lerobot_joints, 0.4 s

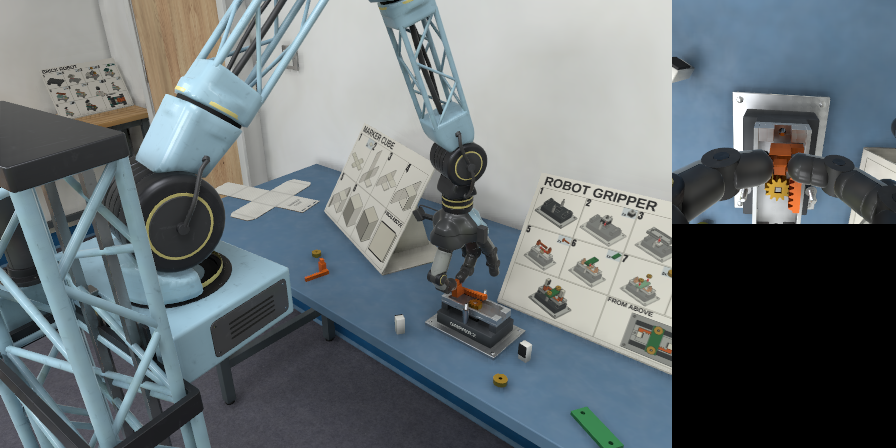R joints 13 38 -8 122 16 18 -28, 580 -179 93, 4 -1 -100, 99 -11 4, 10, tips 0 -20 158, 30 95 176, 0 13 161, -30 94 176. Torso joints 580. Base. Camera -289 -628 717, 67 60 -44, 64 -77 -6
{"j1.pos": 12.7, "j2.pos": 38.1, "j3.pos": -7.7, "j4.pos": 122.1, "j5.pos": 16.2, "j6.pos": 18.3, "j7.pos": -27.5, "grip.pos": 7, "thumb_x.pos": 0.0, "thumb_y.pos": -20.4, "thumb_z.pos": 158.4, "index_x.pos": 30.3, "index_y.pos": 95.2, "index_z.pos": 176.2, "middle_x.pos": 0.0, "middle_y.pos": 12.9, "middle_z.pos": 160.6, "ring_x.pos": -30.3, "ring_y.pos": 94.3, "ring_z.pos": 176.1, "t1.pos": 580.0, "forward.pos": 0.0, "left.pos": 0.0, "turn_left.pos": 0.0}

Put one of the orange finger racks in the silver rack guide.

{"j1.pos": 15.5, "j2.pos": 38.5, "j3.pos": -5.3, "j4.pos": 121.8, "j5.pos": 16.9, "j6.pos": 18.4, "j7.pos": -29.1, "grip.pos": 0, "thumb_x.pos": 0.0, "thumb_y.pos": -12.6, "thumb_z.pos": 154.1, "index_x.pos": 30.3, "index_y.pos": 94.8, "index_z.pos": 176.3, "middle_x.pos": 0.0, "middle_y.pos": 0.1, "middle_z.pos": 153.5, "ring_x.pos": -30.3, "ring_y.pos": 94.0, "ring_z.pos": 176.3, "t1.pos": 580.1, "forward.pos": 0.0, "left.pos": 0.0, "turn_left.pos": 0.0}
